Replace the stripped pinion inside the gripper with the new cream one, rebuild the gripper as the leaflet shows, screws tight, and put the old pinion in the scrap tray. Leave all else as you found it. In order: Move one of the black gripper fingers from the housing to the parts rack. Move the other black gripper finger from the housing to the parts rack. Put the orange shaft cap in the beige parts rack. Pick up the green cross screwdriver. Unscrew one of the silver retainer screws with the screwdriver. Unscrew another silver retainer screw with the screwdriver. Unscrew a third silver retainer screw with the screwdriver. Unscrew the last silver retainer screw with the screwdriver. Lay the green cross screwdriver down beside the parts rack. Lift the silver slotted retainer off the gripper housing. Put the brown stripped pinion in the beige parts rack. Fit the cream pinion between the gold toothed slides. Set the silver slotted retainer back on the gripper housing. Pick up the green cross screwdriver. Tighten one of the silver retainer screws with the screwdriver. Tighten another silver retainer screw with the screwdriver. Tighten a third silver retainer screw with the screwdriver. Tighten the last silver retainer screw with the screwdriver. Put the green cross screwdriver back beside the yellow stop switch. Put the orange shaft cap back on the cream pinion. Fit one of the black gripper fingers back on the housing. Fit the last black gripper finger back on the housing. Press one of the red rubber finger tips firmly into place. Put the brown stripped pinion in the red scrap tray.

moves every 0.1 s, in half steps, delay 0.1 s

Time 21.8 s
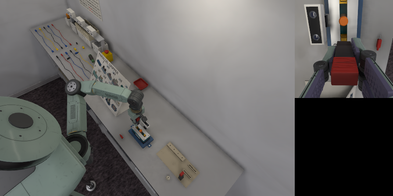C554 R491735376500600500424500435021e406690402

R557474442
R569484429
R573494424
R575500421
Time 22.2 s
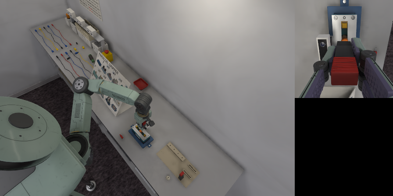C554 R501730365500600500424500435021e420683401

R575500421e611508490
R577500418e616514483
R577502418e607502472
R576500419
